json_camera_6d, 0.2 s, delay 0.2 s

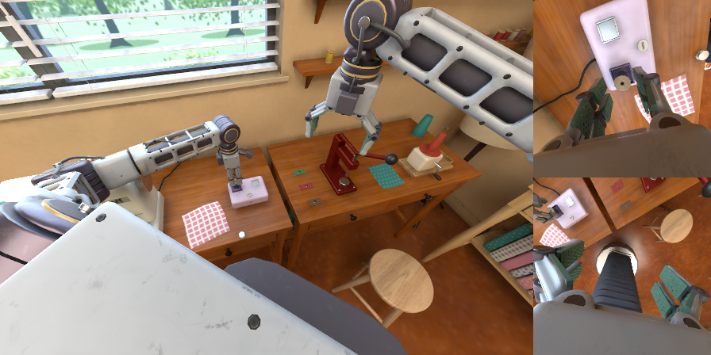R 162 -87 479, 0 65 76, 88 37 -31, 112. L -131 -4 839, 0 65 76, 28 73 -62, 46. Camera 764, 0 -64 -76
{"right": {"position": [0.162, -0.087, 0.479], "rotation": [0.482, -0.669, 0.566, 0.876, 0.367, -0.312], "gripper": 0.112}, "left": {"position": [-0.131, -0.004, 0.839], "rotation": [0.960, -0.214, 0.179, 0.279, 0.732, -0.621], "gripper": 0.046}}

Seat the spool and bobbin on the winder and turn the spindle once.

{"right": {"position": [0.162, -0.087, 0.479], "rotation": [0.481, -0.670, 0.565, 0.876, 0.367, -0.311], "gripper": 0.112}, "left": {"position": [-0.131, -0.005, 0.836], "rotation": [0.961, -0.211, 0.176, 0.275, 0.735, -0.620], "gripper": 0.046}}
